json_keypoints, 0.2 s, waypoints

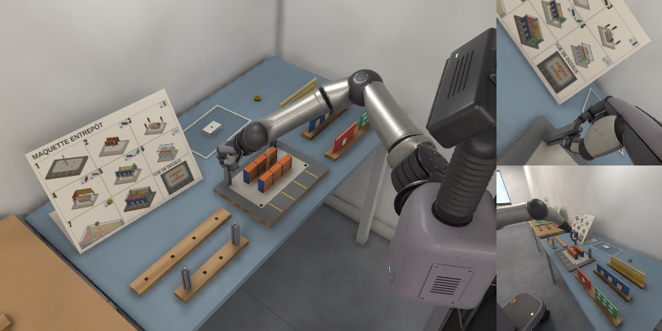R 541 -386 830, 2 -3 -100, 84 -54 3, 11, tips 13 24 105, 13 57 105, 6 38 52, -9 36 47. Base. Camera 310 604 1809, 12 -71 -69, -99 -16 -1
{"arm": {"points": [538.0, -382.9, 949.5, 527.5, -377.5, 829.1, 553.5, -394.4, 830.1], "thumb": [13.2, 23.9, 104.7], "index": [12.8, 57.1, 105.4], "middle": [5.8, 38.0, 52.5], "ring": [-8.7, 35.9, 47.2]}, "base": [0.0, 0.0, 0.000]}

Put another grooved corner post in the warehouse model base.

{"arm": {"points": [537.2, -375.5, 984.2, 521.5, -366.7, 863.6, 557.9, -390.3, 865.0], "thumb": [13.2, 14.2, 104.6], "index": [12.8, 64.8, 105.3], "middle": [5.8, 36.4, 59.3], "ring": [-8.7, 33.8, 53.0]}, "base": [0.1, 0.0, 0.001]}
